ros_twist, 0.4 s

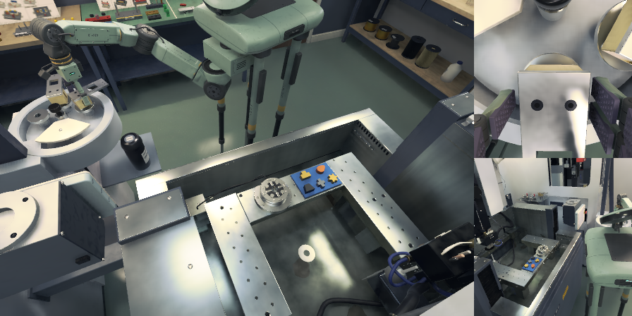R 763 -169 176, 7 1 -100, 13 -99 0, 73. Base. Camera 790 791 814, -40 -44 -80, -77 64 3

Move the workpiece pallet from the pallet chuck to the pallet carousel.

twist: {linear: {x: -0.001, y: -0.002, z: 0.011}, angular: {x: 0.00, y: 0.00, z: 0.00}}
gripper: {position: 0.084}
cmd_vel: {linear: {x: 0.000, y: 0.000}, angular: {z: 0.000}}
